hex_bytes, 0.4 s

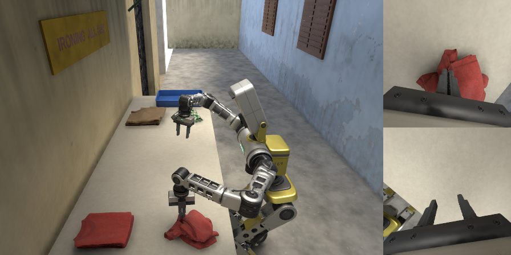R -55 712 1318, -9 100 -1, -90 -8 44, 50. L -47 868 860, 0 100 -1, 100 0 8, 3. Base. Camera 923, 0 45 89, 100 1 0

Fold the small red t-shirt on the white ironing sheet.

8008008008008008008C880D7F96F1800800800F3A800800800
